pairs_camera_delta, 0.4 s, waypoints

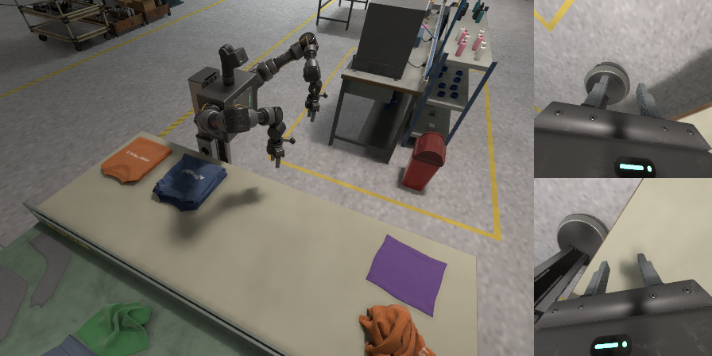R 43 -83 1480, -2 69 72, 39 67 -63, 50. L 277 -383 1775, -2 70 72, 23 70 -68, 50. Base. Camera 2016, 2 -70 -72

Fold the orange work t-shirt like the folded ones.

R: position x=+3 y=+1 z=+0 rotation rx=+0.1 ry=-0.1 rz=+0.1 | L: position x=+3 y=+2 z=+1 rotation rx=+0.1 ry=-0.1 rz=+0.1 | base forward=+50 left=+0 turn_left=-0.1
